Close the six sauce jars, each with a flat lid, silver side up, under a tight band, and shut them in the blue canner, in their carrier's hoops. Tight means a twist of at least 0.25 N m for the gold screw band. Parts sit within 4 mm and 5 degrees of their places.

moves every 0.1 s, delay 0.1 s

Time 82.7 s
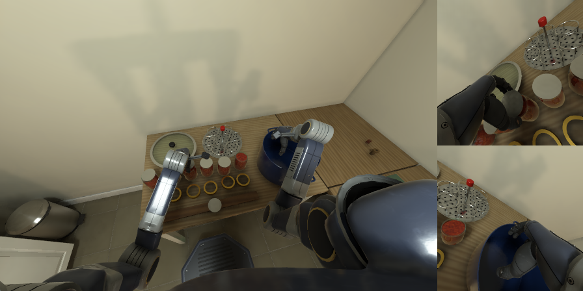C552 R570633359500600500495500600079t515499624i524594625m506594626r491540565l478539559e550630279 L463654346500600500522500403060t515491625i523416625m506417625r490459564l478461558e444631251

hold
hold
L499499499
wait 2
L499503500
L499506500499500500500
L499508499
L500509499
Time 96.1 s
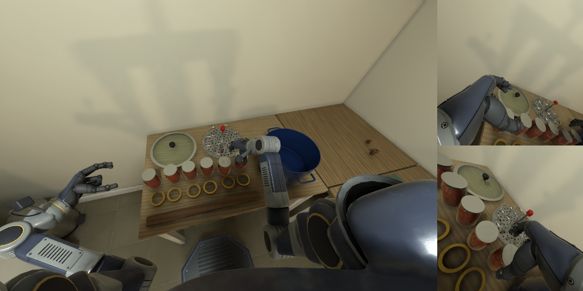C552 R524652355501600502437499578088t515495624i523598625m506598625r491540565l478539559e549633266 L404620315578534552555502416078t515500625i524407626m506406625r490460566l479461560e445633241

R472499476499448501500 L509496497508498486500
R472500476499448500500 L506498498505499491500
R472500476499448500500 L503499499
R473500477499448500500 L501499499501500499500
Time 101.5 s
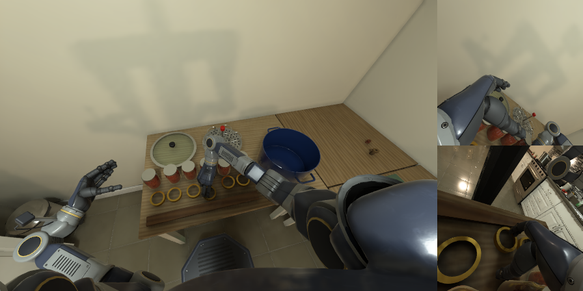C552 R490678328497600497468497405088t515495624i523598625m507598626r491540565l478539559e547619303 L408618314582507557558500418096t515512623i521396625m504394626r488393622l472396602e450633235

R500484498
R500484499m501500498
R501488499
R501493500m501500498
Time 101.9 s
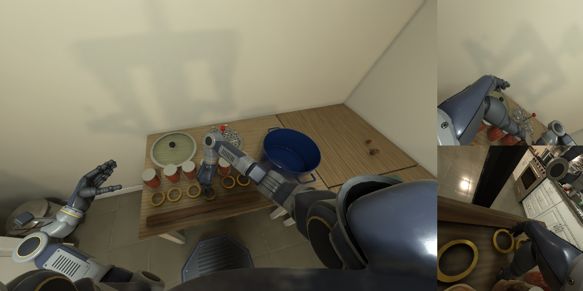C552 R490672328499600500468500405088t515495624i523598625m505598628r491540565l478539559e549620302 L408617314582507557557500418096t515512623i521396625m504394626r488393622l472396602e451633234

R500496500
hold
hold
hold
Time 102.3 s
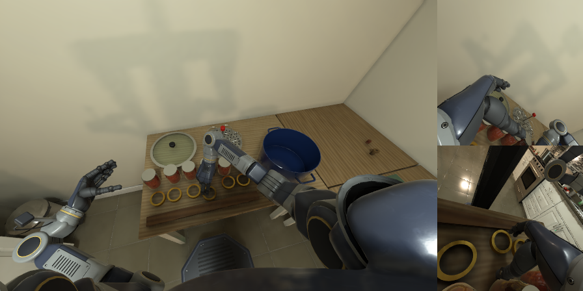C552 R490670328500600500467500405088t515495624i523598625m506598626r491540565l478539559e549620302 L408618314582507557558500418096t515512623i521396625m504394626r488393622l472396602e451633234

R501500495500504500500
R501500490500509500500
R500499486500514500500
R499499483500517500500
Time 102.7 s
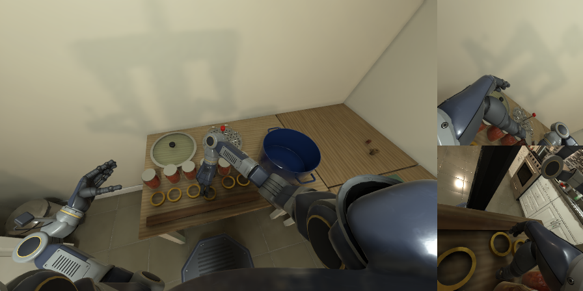C552 R490671325500600500459500409088t515495624i523598625m506598626r491540565l478539559e550621299 L408618314582507557557500418096t515512623i521396625m504394626r488393622l472396602e451633234

R499499486500514500500
R500499491500508500500
R500500495500504500500
R501500497
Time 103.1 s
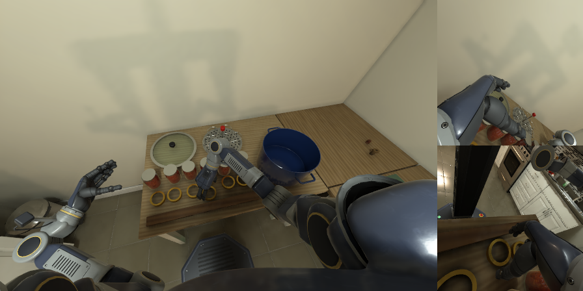C552 R489670320500600500443500418088t515495624i523598625m506598626r491540565l478539559e552626291 L408618314582507557558500418096t515512623i521396625m504394626r488393622l472396602e451633234

hold
R501500499500500500500
hold
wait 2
R501505499
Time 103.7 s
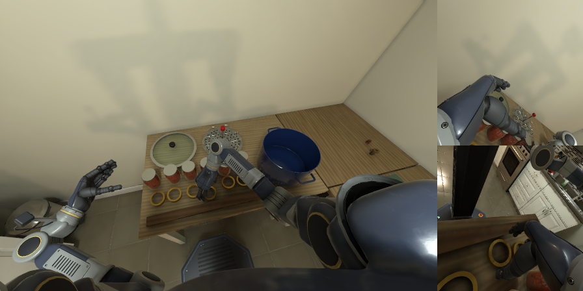C552 R489670320500600500443500418088t515495624i523598625m506598626r491540565l478539559e553627289 L408618314582507557558500418096t515512623i521396625m504394626r488393622l472396602e451633234

R502511499
R501516499
R501518499
R501516499
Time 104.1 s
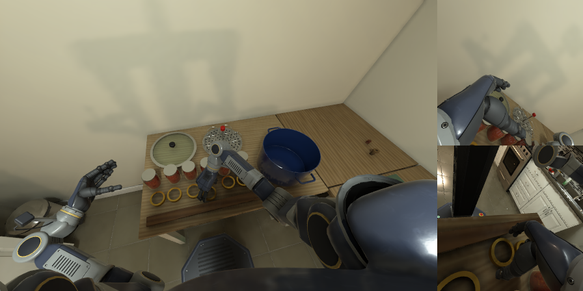C552 R489675320500600500442500418088t515495624i523598625m506598626r491540565l478539559e553627289 L408618314582507557558500418096t515512623i521396625m504394626r488393622l472396602e451633234

R501512499
R501508499
R501508499
hold
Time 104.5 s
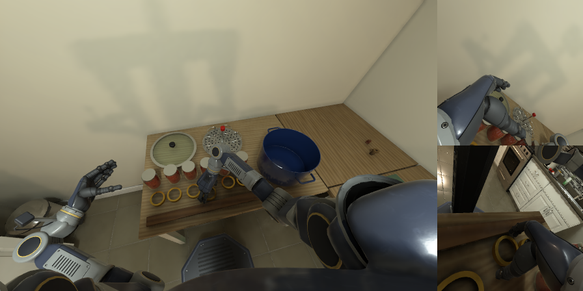C552 R489679320499600499443499418088t515495624i523599625m506598626r491540565l478539559e552627289 L408618314582507557558500418096t515512623i521396625m504394626r488393622l472396602e451633234

Ri500498500
R500507498
Ri500497501
R500505498
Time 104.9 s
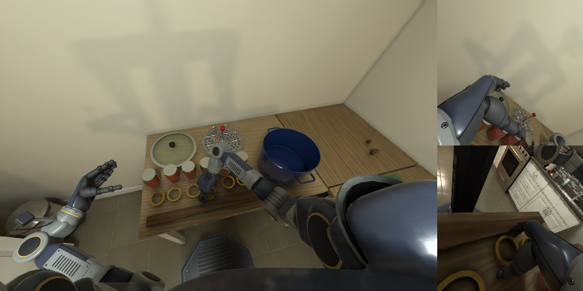C552 R489680320498600498443497418088t515495624i524600625m506598626r491540565l478539559e552627289 L408618314582507557558500418096t515512623i521396625m504394626r488393622l472396602e451633234

R500499498
R500492498i500496501
R500485499
R500481500i501500500e503498504
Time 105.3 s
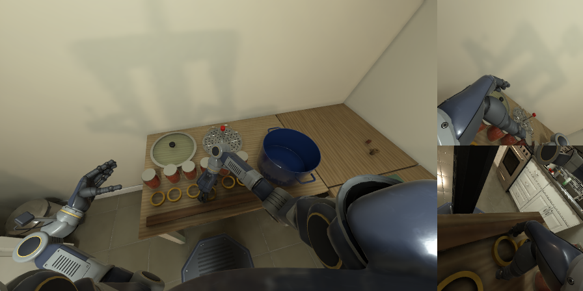C552 R490677320500600499443499418087t515495624i524596626m506598626r491540565l478539559e552627289 L408618314582507557558500418096t515512623i521396625m504394626r488393622l472396602e451633234

R501484500i500502499e503497504
R502489499e502498502
R501494499
R500497500
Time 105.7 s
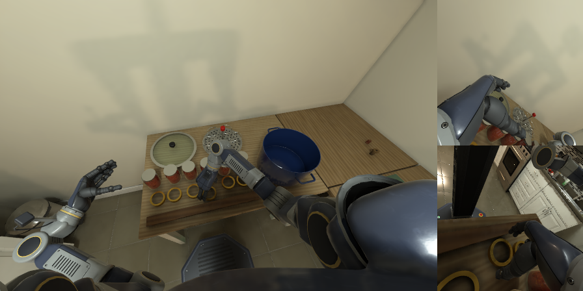C552 R490672320500600500443500418087t515495624i524598625m506598626r491540565l478539559e553626290 L408618314582507557558500418096t515512623i521396625m504394626r488393622l472396602e451633234

R500498499
hold
hold
hold
R500502499500493500500
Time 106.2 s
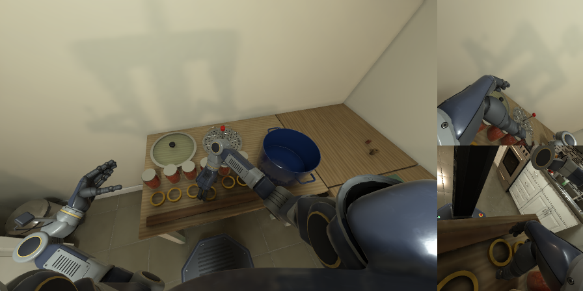C552 R490671320500600500443500418088t515495624i524598625m506598626r491540565l478539559e553626290 L408618314582507557558500418096t515512623i521396625m504394626r488393622l472396602e451633234

R499506499500485500500
R498509499500477500500
R499511499500471500500
R500512499500473500500
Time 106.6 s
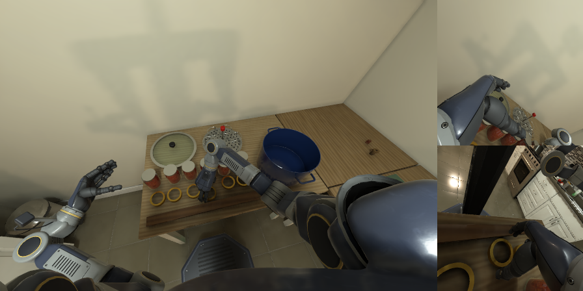C552 R489673320500600500461500408088t515495624i524598625m506598626r491540565l478539559e551624295 L408618314582507557558500418096t515512623i521396625m504394626r488393622l472396602e451633234

R500512498500480500500
R500511498500490500500
R501510499500497500500
R501509500
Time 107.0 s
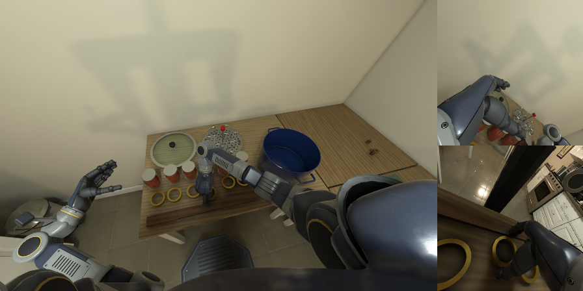C552 R489679319500600500491500400087t515495624i524598625m506598625r491540565l478539559e546620301 L408618314582507557558500418096t515512623i521396625m504394626r488393622l472396602e451633234

R501509500
R501509500
hold
hold
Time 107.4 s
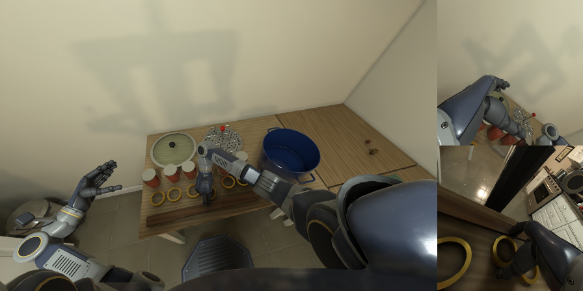C552 R488680320499600497491497400088t515495624i524598625m507598624r491540565l478539559e545619302 L408618314582507557558500418096t515512623i521396625m504394626r488393622l472396602e451633234

Rm500499503
R501506499i500500501
R501500499m499499503
R501494499504502499500
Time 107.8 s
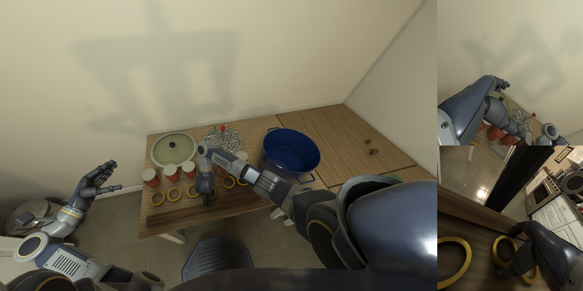C552 R488679320499600497492497400088t515495624i524599625m507598625r491540565l478539559e545619302 L408618314582507557558500418096t515512623i521396625m504394626r488393622l472396602e451633234

R501494499503511499500i500499500m499499502
R501495499502521500500m500500499
R502496499501532500500
R502496498501541500500
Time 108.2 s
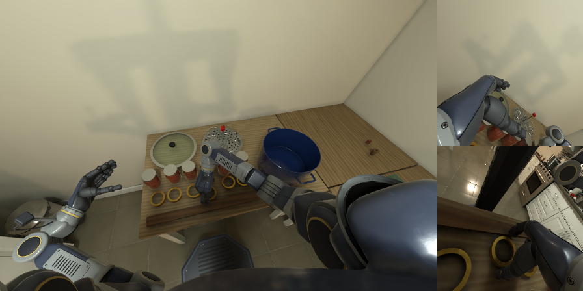C552 R489677320500600500469500405087t515495624i524598626m506597626r491540565l478539559e549622298 L408618314582507557557500418096t515512623i521396625m504394626r488393622l472396602e451633234

R502497498500548500500
R501497499500553500500
R500496500500554500500
R500496500500554500500
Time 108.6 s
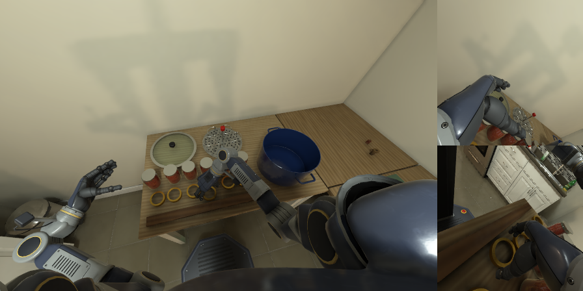C552 R489675320500600500408500461087t515495624i524598626m506598625r491540565l478539559e554632271 L408618314582507557557500418096t515512623i521396625m504394626r488393622l472396602e451633234

R500497499500554499500
R500497499501554499500
R501497500501554500500
R501497499501552500500e488491452
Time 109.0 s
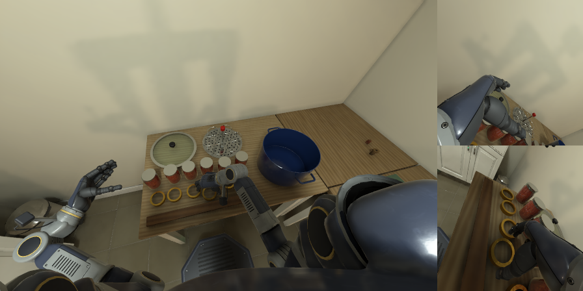C552 R489674320500600499406500533087t515495624i524598626m506598625r491540565l478539559e550633250 L408618314582507557557500418096t515512623i521396625m504394626r488393622l472396602e451633234

R500497498501549499500
R499497499501547499500e485490472
R498498499501544500500
R499498499500543500500
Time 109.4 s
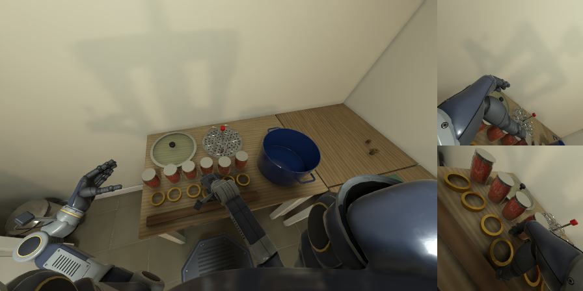C552 R489673320500600499453501589087t515495624i524598626m506598625r491540565l478539559e545628233 L408618314582507557558500418096t515512623i521396625m504394626r488393622l472396602e451633235

R499498499500542499500
R499498499500545499500e474498505
R500498498501548499500e469497510
R502497499501546499500
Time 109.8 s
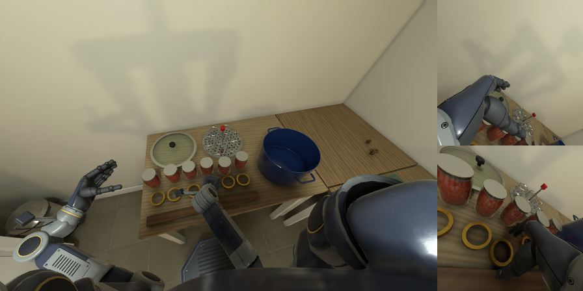C552 R489672320500600499519501598087t515495624i524598626m506598625r491540565l478539559e534626231 L408618314582507557558500418096t515512623i521396625m504394626r488393622l472396602e451633235

R501497500501542500500
R501497500501535500500
R501497499500528500500
R501498499500519500500
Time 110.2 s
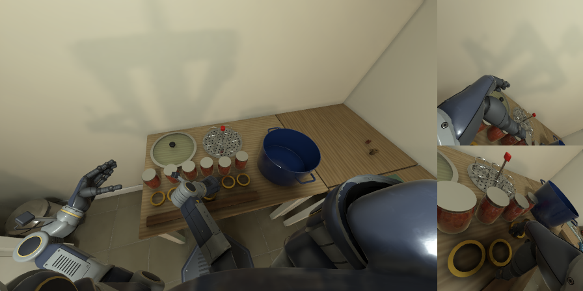C552 R489671320500600500571500570087t515495624i524598626m506598625r491540565l478539559e514619233 L408618314582507557558500418096t515512623i521396625m504394626r488393622l472396602e451633234

R502499499500511500500
R502500499500506500500
R501501499500503500500
hold
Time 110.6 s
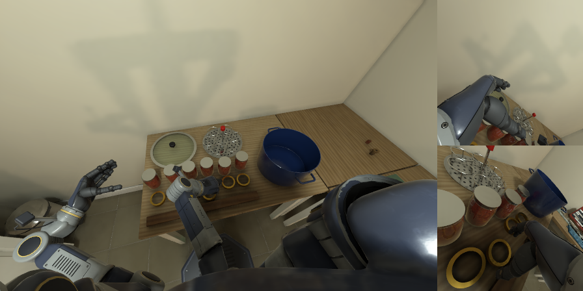C552 R489670320500600500582500557087t515495624i524598626m506598625r491540565l478539559e507616236 L408618314582507557558500418096t515512623i521396625m504394626r488393622l472396602e451633234

R501500499
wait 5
R502500500
hold
hold
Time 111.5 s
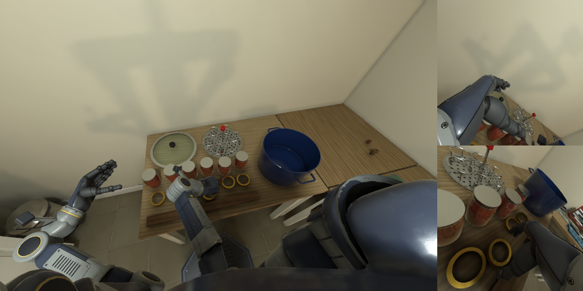C552 R489671320500600500582500557087t515495624i524598626m506598625r491540565l478539559e507616236 L408618314582507557558500418096t515512623i521396625m504394626r488393622l472396602e451633234

hold
R501505500
R501511500
R502515500
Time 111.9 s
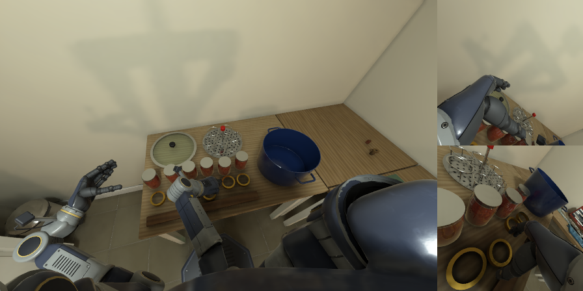C552 R489672320500600500582500557087t515495624i524598626m506598625r491540565l478539559e507616236 L408618314582507557558500418096t515512623i521396625m504394626r488393622l472396602e451633234

R501517500
R501516500
R501512499
R500508499
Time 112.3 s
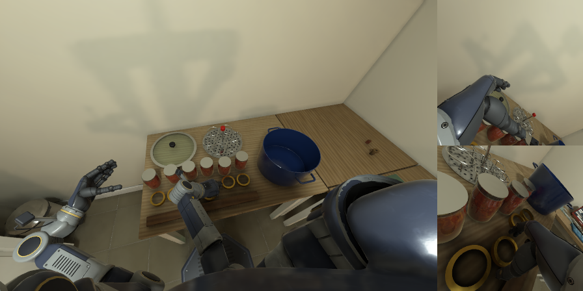C552 R489680320500600500582500557087t515495624i524598626m506598625r491540565l478539559e508617238 L408618314582507557558500418096t515512623i521396625m504394626r488393622l472396602e451633234

R500504500
R501501500
hold
hold
hold
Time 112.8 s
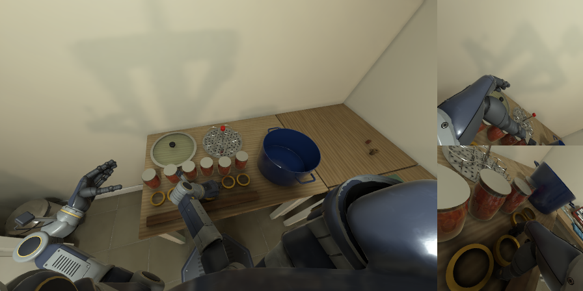C552 R489681320500600500582500557087t515495624i524598626m506598625r491540565l478539559e508617238 L408618314582507557558500418096t515512623i521396625m504394626r488393622l472396602e451633234

Rt500510500i500493500m500492500
Rt500513500i500489500m500488500
Rt500513500i500490500m500488500
Rt500512500i500490500m500488500
Rt500502500i500501500m501500500
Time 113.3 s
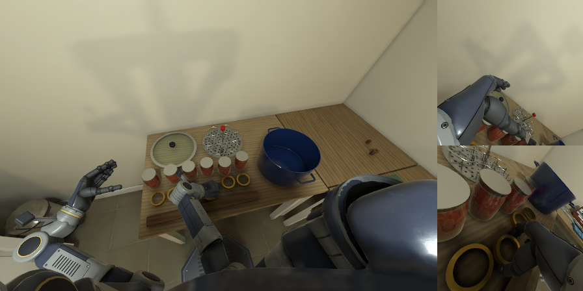C552 R489681320500600500582500557066t515506624i524588626m506588626r491540565l478539559e508617238 L408618314582507557558500418096t515512623i521396625m504394626r488393622l472396602e451633234

Rt500515500i499496500m500495499r500500499l501500499
Rt501529497i499490500m500489498r500500497l501500497
Rt502537494i499483499m499482497
Rr500500497l501500497
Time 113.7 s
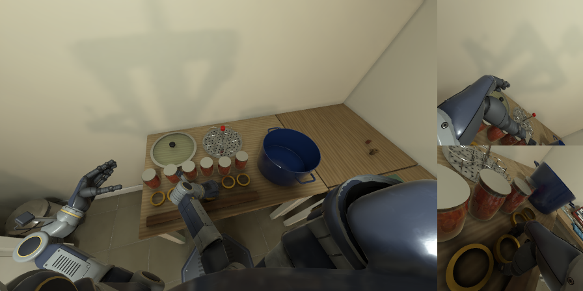C552 R489681320500600500582500557064t515509625i524587626m506588625r491540564l479539557e508617238 L408618314582507557558500418096t515512623i521396625m504394626r488393622l472396602e451633234

Rt503535493i498482498m500480496r499500497l501500498
Rl500500498
Rr500500497l500500498
R501497499
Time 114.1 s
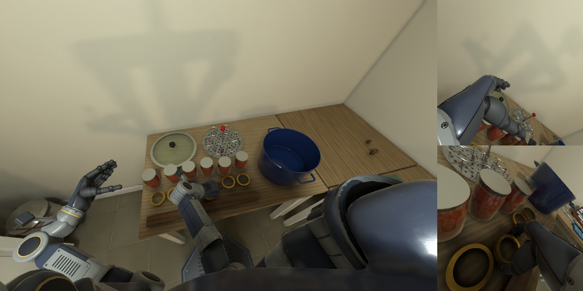C552 R489681320500600500582500557063t515509625i524587625m506587625r490540560l479539555e508617238 L408618314582507557558500418096t515512623i521396625m504394626r488393622l472396602e451633234

R501492499r500501497l500501498
R501483499500497500500
R501472499500492500500
R500461503500483500500t502535493r500501499l500501499
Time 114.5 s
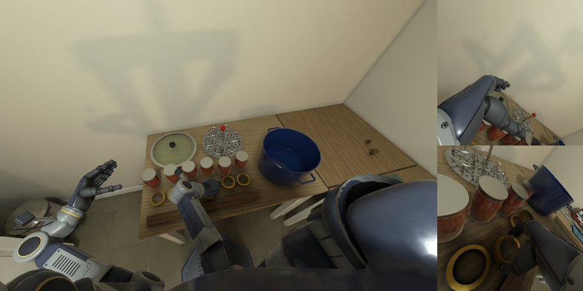C552 R489676320500600500580500560063t515509625i524587625m506587625r490541557l479540552e508617237 L408618314582507557558500418096t515512623i521396625m504394626r488393622l472396602e451633234

R499451510500472500500
R498451522500465500500
R495460536500463500500r499501499l500501499e500506515
R495475544500465500500
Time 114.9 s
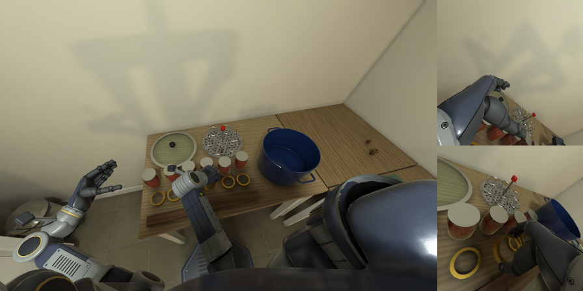C552 R488656328500600500547500588063t515509625i524587625m506587625r490542557l478541552e511618234 L408618314582507557557500418096t515512623i521396625m504394626r488393622l472396602e451633235

R495489544501469500500
R495498539501474501500
R497501531500480501500
R498501522501485501500
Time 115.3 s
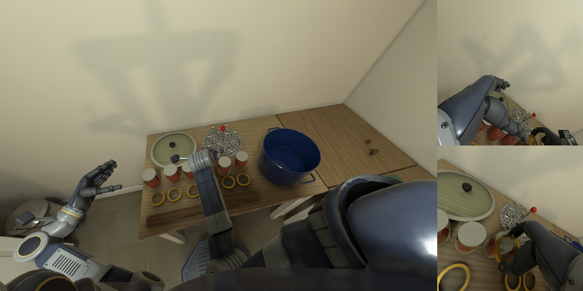C552 R485651346500600499505501600063t515509625i524587625m506587625r490542556l478542551e507619246 L408618314582507557558500418096t515512623i521396625m504394626r488393622l472396602e451633234

R499501513501491500500
R500501507500495500500
R500501503
R501500501501499501500
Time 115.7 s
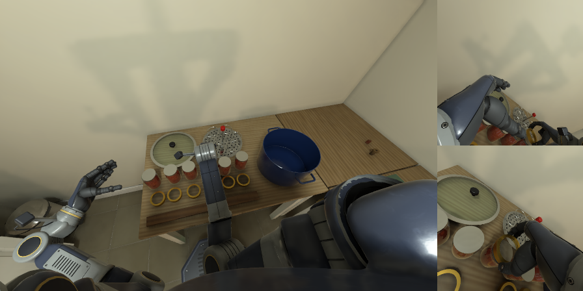C552 R484652352500600500492500600063t515509625i524587625m506587625r490542556l478542551e505619252 L408618314582507557558500418096t515512623i521396625m504394626r488393622l472396602e451633234

hold
hold
R501500499
hold
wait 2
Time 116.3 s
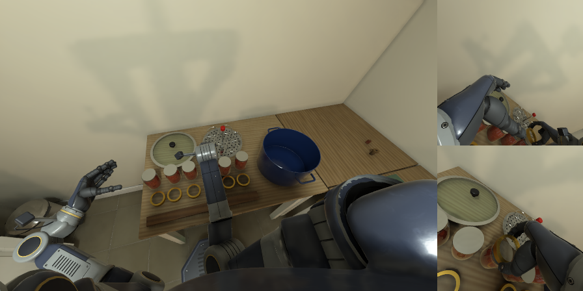C552 R484652352500600501491499600063t515509625i524587625m506587625r490542556l478542551e506619252 L408618314582507557558500418096t515512623i521396625m504394626r488393622l472396602e451633234

R502504498499500500500
R503508497498500499500
R503511498e505504502
R503512499499500500500
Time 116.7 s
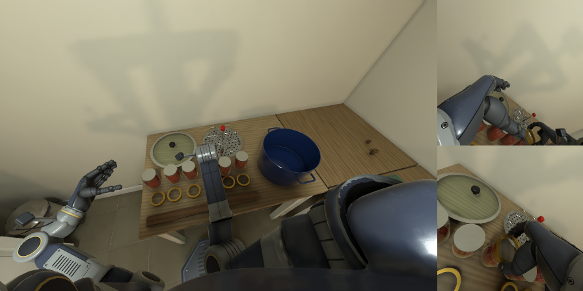C552 R485654351501600499491501600063t515509625i524587625m506587625r490542556l478542551e506619252 L408618314582507557558500418096t515512623i521396625m504394626r488393622l472396602e451633234

R502511499499500500500
R501509499
R501506499
R501503499
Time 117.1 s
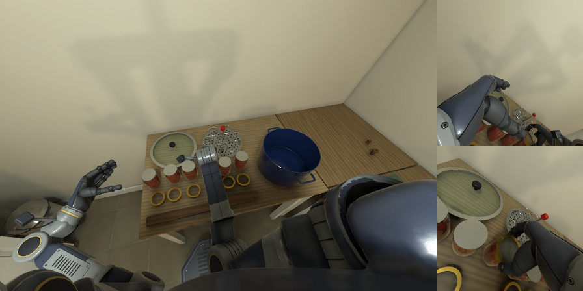C552 R485659351501600498491502600063t516509625i524587625m506587625r490542556l478542551e508620252 L408618314582507557558500418096t515512623i521396625m504394626r488393622l472396602e451633234

R501502499500502500500
R501502499499505500500t501535493i499483499m500482497r500501500
R501502499499510500500
R501502500499516500500
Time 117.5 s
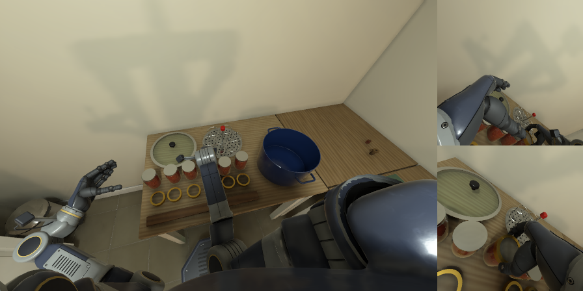C552 R485659352501600498497502600063t515509625i524586625m506587625r490543556l478542551e507620252 L408618314582507557558500418096t515512623i521396625m504394626r488393622l472396602e451633234

R501502500499523500500
R502502500499530500500e482487504
R502502499499535500500
R502502499499536500500
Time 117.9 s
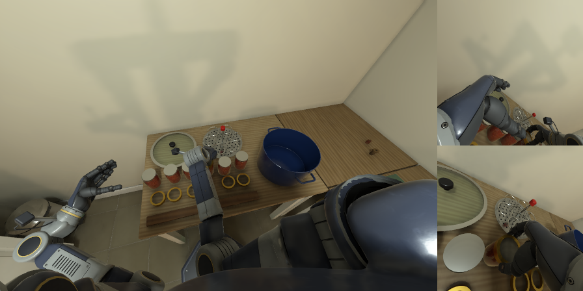C552 R485659352500600498534502594063t515509625i524586625m506587625r490543556l478542551e501615252 L408618314582507557558500418096t515512623i521396625m504394626r488393622l472396602e451633235

R502500499499524500500
R502498499
R502494499
R501490498
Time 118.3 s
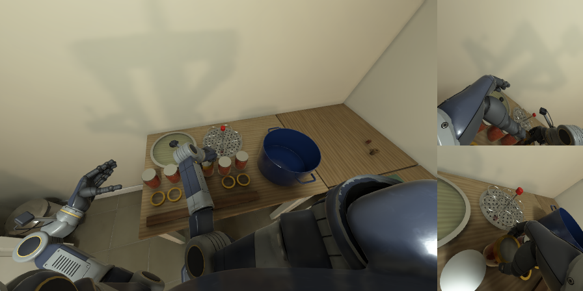C552 R485658352499600498558502581063t515509625i524586625m506587625r490543556l478542551e495610255 L408618314582507557558500418096t515512623i521396625m504394626r488393622l472396602e451633234

R500490499
R500493499
hold
hold
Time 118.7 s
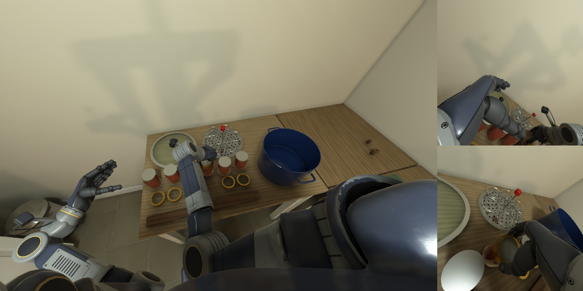C552 R485656351499600497559503581063t515509625i524586625m506587625r490543556l478542551e494609255 L408617314582507557558500418096t515512623i521396625m504394626r488393622l472396602e451633234

hold
hold
hold
R501499499500481500500t503535493i498483499m500481497e511510493
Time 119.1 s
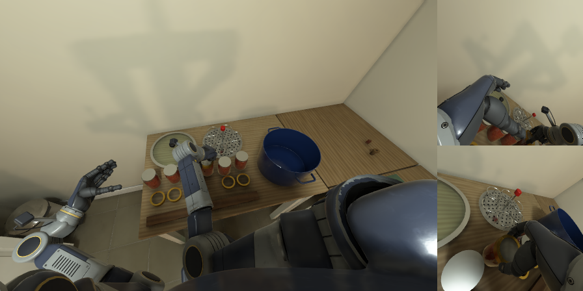C552 R485656351499600497558503581063t515509625i524586625m506587625r490543556l478542551e494609255 L408617314582507557558500418096t515512623i521396625m504394626r488393622l472396602e451633234

R501499499500462500500 L502499500
R502497499501455500500e524520491 L508501502500501500500
R502496500501457500500 L514503505500502500500
R502493500501473501500 L522506510500504501500
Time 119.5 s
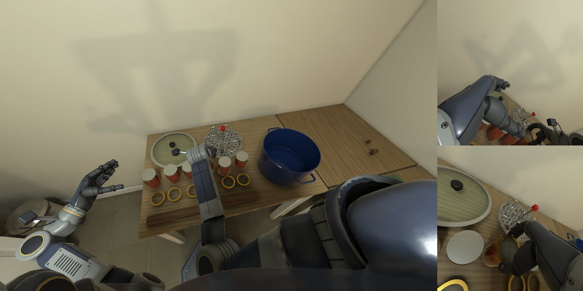C552 R485656351501600497509503600063t515509625i524586625m506587626r490543556l478542551e501616252 L410618315582507556557500418096t515512623i521396625m504394626r488393622l472396602e451633234

R501488500 L531509515500506500500
R500478500500499500500 L540513519500507500500
R500468499500500500500 L547515521500508500500
R501459497501499501500e479482501 L551517522500509500500
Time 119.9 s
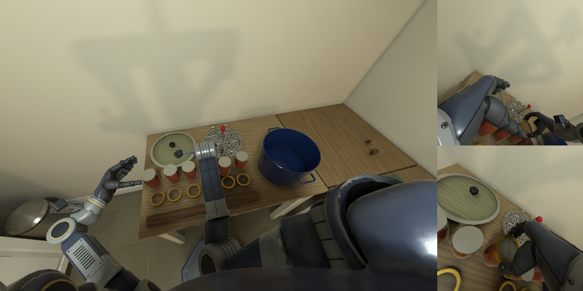C552 R485649352501600498493502600063t515509625i524586625m506587626r490543556l478542551e503617252 L425623322587507548548500412096t515512623i521396625m504394626r488393622l472396602e454632228

R503454495501498501500e477479500 L554518522500510500500
R503457493501498500500 L554518523500510500500
R503463491 L553517525500509500500
R503471488501499500500 L552517525500509501500
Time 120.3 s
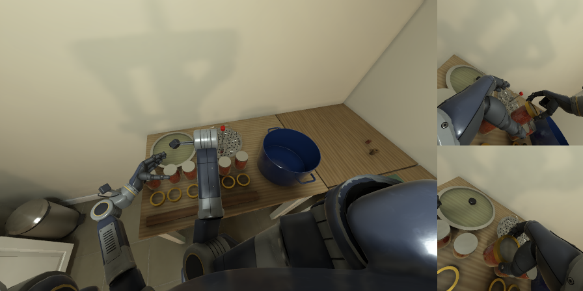C552 R485631350500600499490501600063t515509625i524586625m506587626r490543556l478542551e495609252 L448631332594506534534500406096t515512623i521396625m504394626r488393622l472396602e453632225

R504478487 L552516524500509501500
R503486490500499500500 L551512520500506500500
R502491493 L549508516500503500500
L544505512
